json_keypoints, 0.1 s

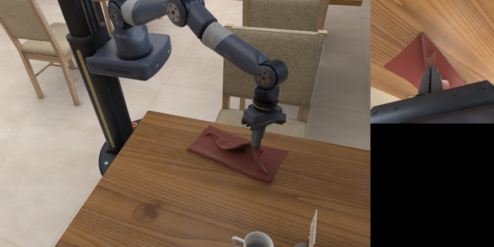R 648 -344 841, -7 -22 -97, -58 -78 22, 2. Camera 730 -999 1528, -32 67 -67, 93 35 -9
{"arm": {"points": [657.2, -317.4, 957.9, 654.8, -335.3, 838.8, 642.1, -352.2, 843.6]}}

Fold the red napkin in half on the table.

{"arm": {"points": [672.5, -277.9, 950.8, 667.0, -305.9, 833.9, 657.4, -322.6, 840.1]}}
